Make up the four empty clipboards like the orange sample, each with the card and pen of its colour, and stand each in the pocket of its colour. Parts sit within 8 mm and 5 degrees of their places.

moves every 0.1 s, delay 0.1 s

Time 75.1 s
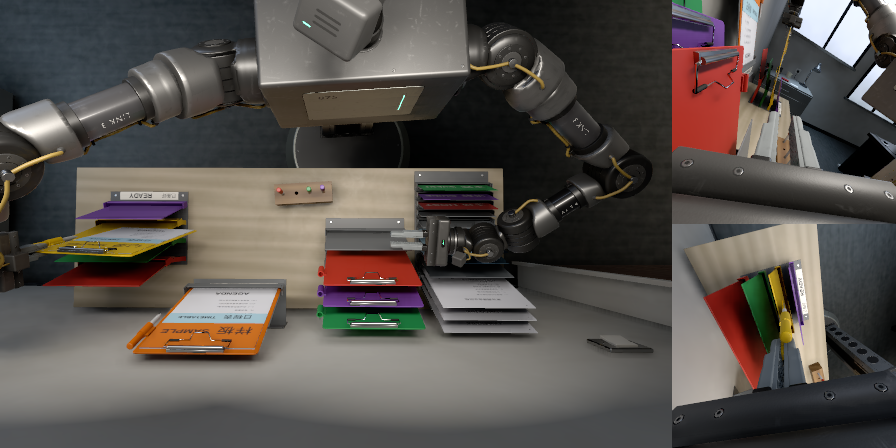C588 R336735247510597521501479598003e380653279 L539756251400504502501474597014e653731292

R467520498502501499500 L549504491500498499500
R473519499 L549504492500498499500
R479516501500500500500 L549504492500498499500
R483512503 L549503493500498499500
R486509503 L548503493
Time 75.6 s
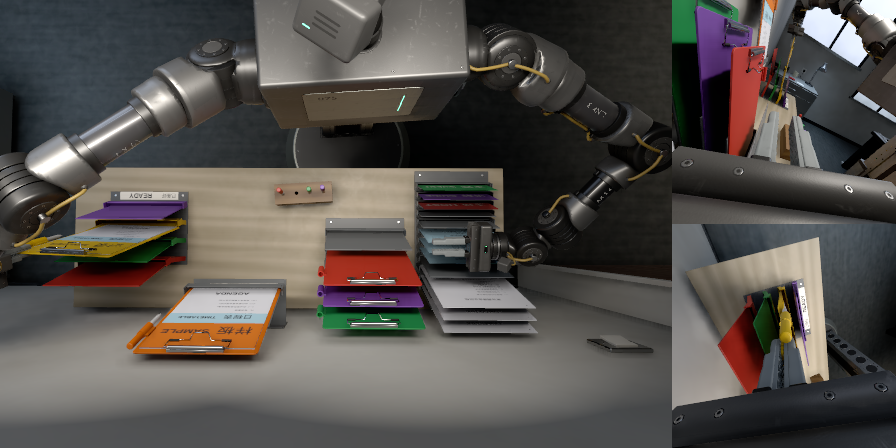C588 R324744248511597523501477597003e378669271 L562758247400506499497474597014e661724303

R486508503 L548504492500498499500
R487507502 L548504491500498499500
R488507502e494508504 L549504491500498499500
R494506501499500502500e497499504 L549504492499498499500
R502504501499500504500 L549505492
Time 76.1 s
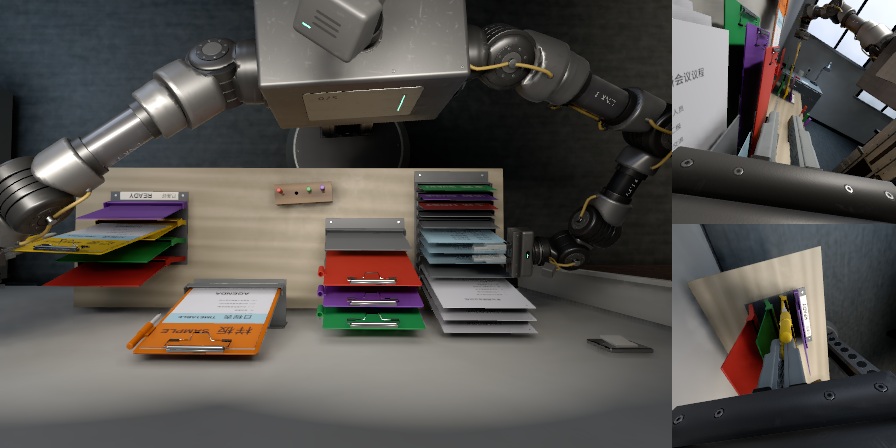C588 R319748249511597523501477597003e375676271 L589760242400508495493475597014e665719309

R509502500499499507500 L548506490500499500500
R514502499500499507500 L547507486501499500500
R516503498501499507500 L544509482
R517504497501499505500 L540512478500501499500
R514503497501499503500 L531517472500503500500
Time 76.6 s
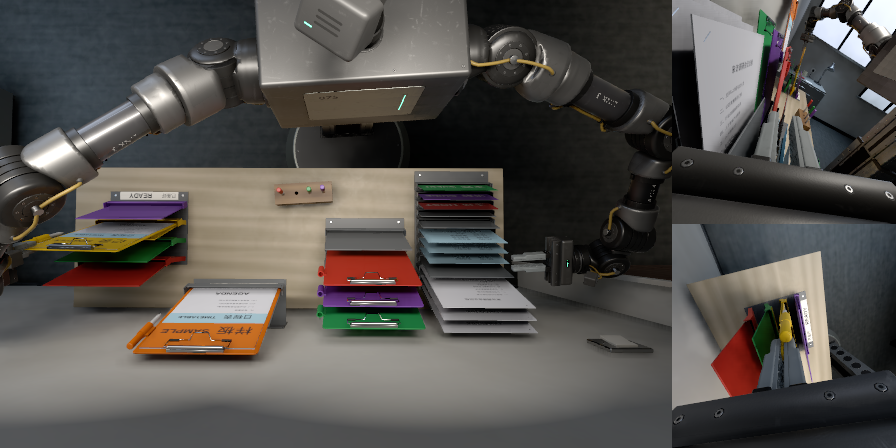C588 R326750248499597525501475597003e377665274 L612765234400508495493475596014e663718303

R508502498500500501500 L520521465500505501500
L510522464500506501500
R500501500 L504518468500506501500
L500512479
hold
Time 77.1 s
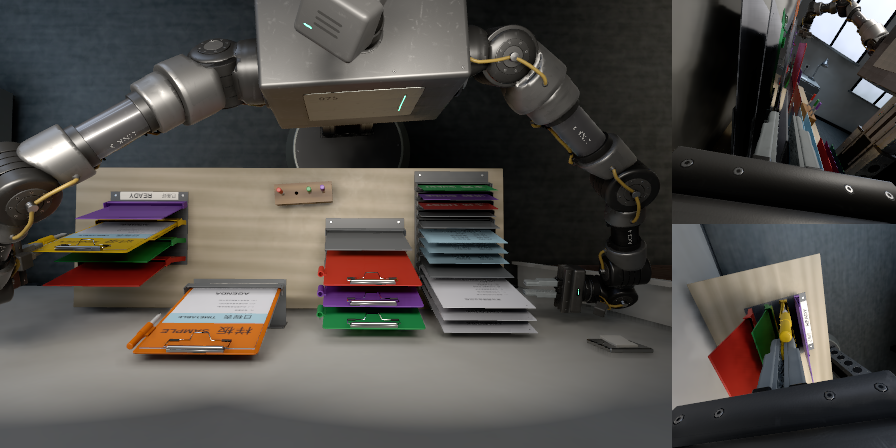C588 R327750248498597526501474597003e378663274 L616773220400506503501474597014e646728279

hold
hold
L499501500
hold
R501501500500501498510
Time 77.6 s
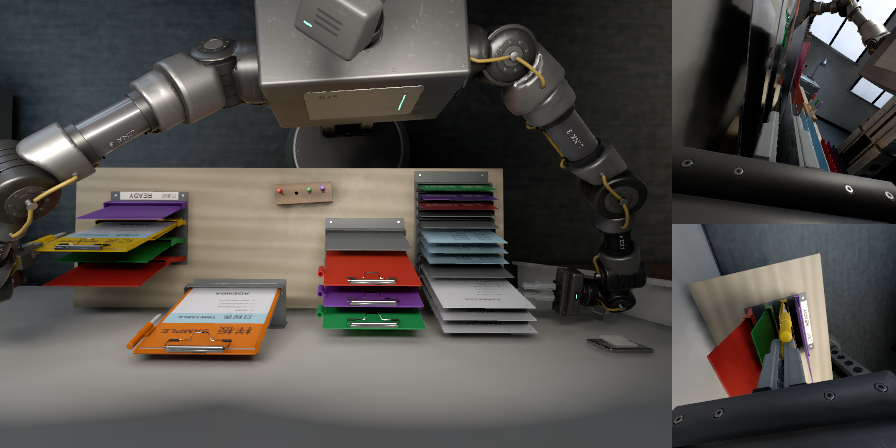C588 R327750248498597525501475597003e378663274 L616774220400506503501474597014e645728278

R501501500499501498509
R501501501499501498500 L500500500500501500500
hold
hold
R501499500
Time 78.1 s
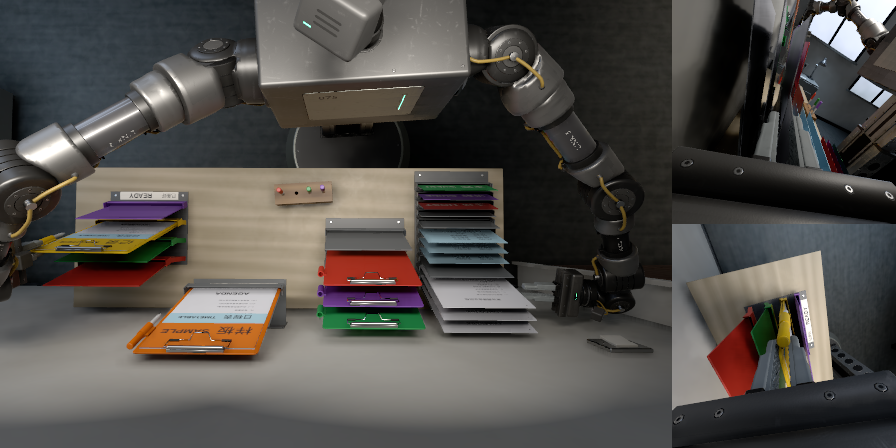C588 R327750248499597525501475597012e377664274 L616774220400506503502474597014e644729277

R503497500501500500505
R504496499
R504493498501500500500
R506485495
R508477491
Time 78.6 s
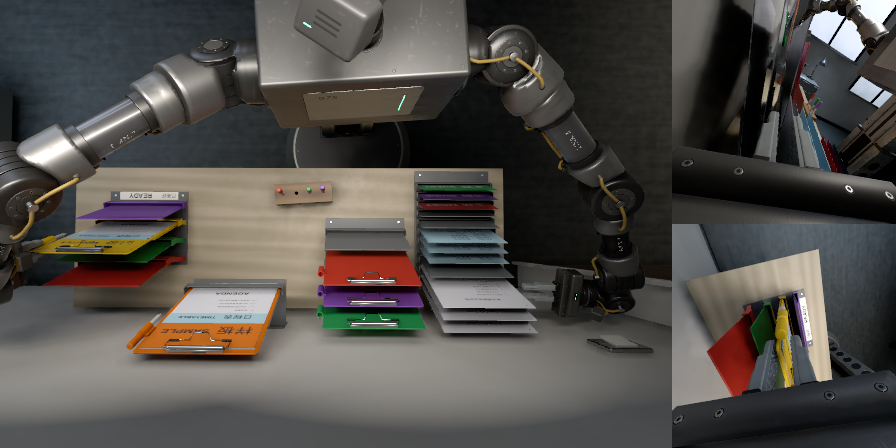C588 R329747247500597526501474597017e379662273 L616774220400506503502474597014e644729277

R511474491499499499500
R512477493497497499500
R514485497493492497500
R515493500488486495500
R520497503482480492500
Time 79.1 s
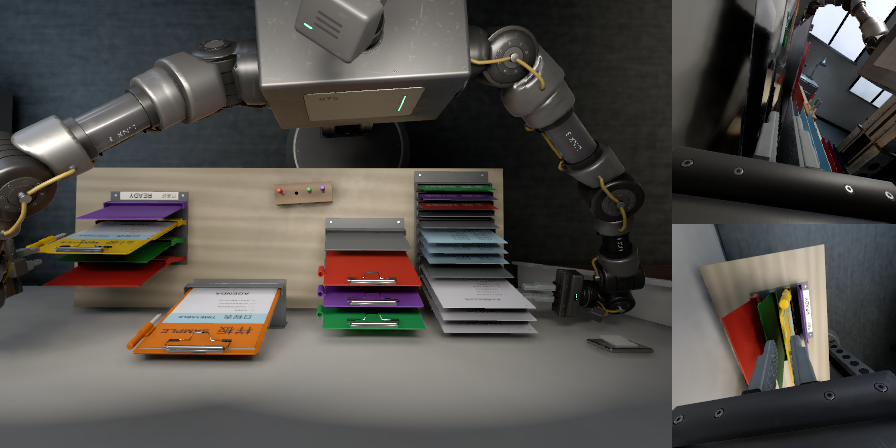C588 R336738244502599514486486598017e380652281 L616774219400506503502474597014e644729277

R526497503477475490500
R532495503473470489500e471490580
R534494502471469489500e478496574
R539493503469468487500e480506572
R544492504469467484500
